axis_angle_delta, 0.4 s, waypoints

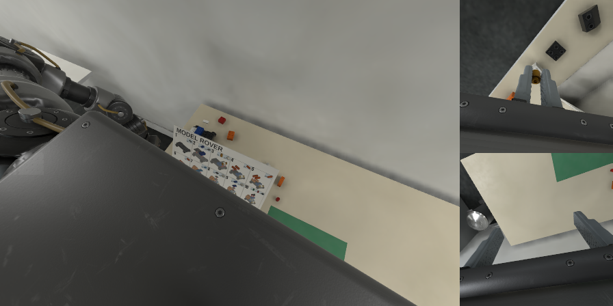R 356 -477 550, 0 0 -100, 0 100 0, 110. L 250 531 94, 1 -1 -100, 53 -85 1, 14. Base. Head 32 62. Camera 104 35 831, 40 25 -88, 53 -85 0

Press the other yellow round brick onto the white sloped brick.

right position: 0.1 -0.1 0.0
left position: 16.9 -0.3 0.2; rotation: 0.01 0.01 -1.00 16.6; gripper: 0.0
base: 0.0 0.0 0.0
